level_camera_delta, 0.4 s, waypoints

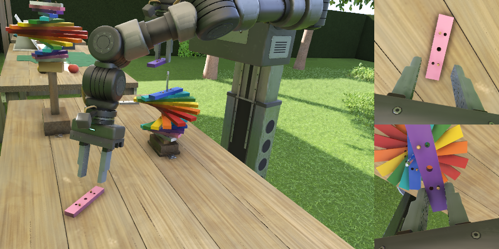R -62 141 924, 0 100 0, -96 0 27, 23. L -185 365 589, -9 97 -24, -94 0 35, 42. Base. Camera 427, 3 36 93, 100 -9 0

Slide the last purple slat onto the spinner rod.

R508501493500499500477 L500500500499501501500 B500500499
